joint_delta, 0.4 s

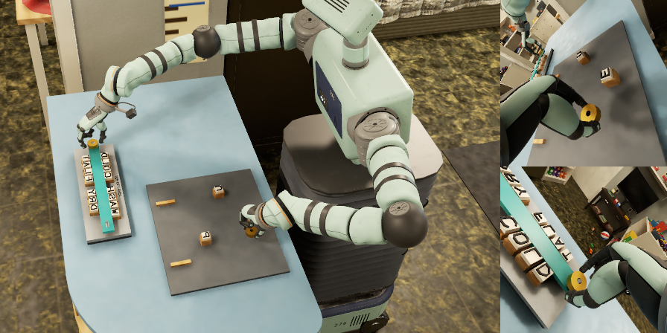R joints 85 36 -60 51 80 -63 39, 743 -152 56, 1 0 -100, 98 22 1, 22, tips 13 15 104, 13 63 105, 6 36 63. L joints 88 99 -97 134 97 -30 -1, 394 239 50, -1 0 -100, -52 86 0, 14, tips 13 -21 104, 12 -58 105, 5 -37 56. Torso joints 177. Base. Camera 764 1157 1308, -25 -65 -72, -96 28 8

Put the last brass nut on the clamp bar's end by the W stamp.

R500499500497500501498501t500500500i500500500m500500499 L561461544455525427630486t501485496i502515496m500500497 B500500500
